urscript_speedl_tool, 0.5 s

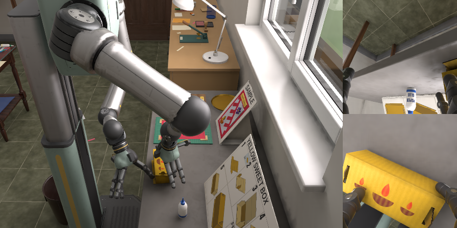R -31 906 914, -11 96 26, 50 27 -82, 102, tips 0 -60 146, 23 102 129, 0 59 147, -23 102 129. L -139 918 818, 37 81 -44, 71 5 70, 126, tips 0 74 145, 23 -103 129, 0 -74 147, -23 -103 129. Base. Camera 963, 0 58 81, 100 1 0

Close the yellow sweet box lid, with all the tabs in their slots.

speedl(in_tool([0.002, 0.000, 0.007, -0.08, 0.00, 0.01]), a=5) # right
rq_move(55) # right
set_thumb([0.000, -0.001, -0.002]) # right
set_index([0.000, 0.000, 0.000]) # right
set_middle([0.000, -0.002, 0.000]) # right
set_ring([0.000, 0.000, 0.000]) # right
speedl(in_tool([0.007, 0.003, 0.010, 0.00, 0.00, 0.00]), a=5) # left
rq_move(1) # left
set_thumb([0.000, 0.003, 0.000]) # left
set_index([0.000, 0.000, 0.000]) # left
set_middle([0.000, 0.000, 0.000]) # left
set_ring([0.000, 0.000, 0.000]) # left
set_base([0.000, 0.000, 0.000])
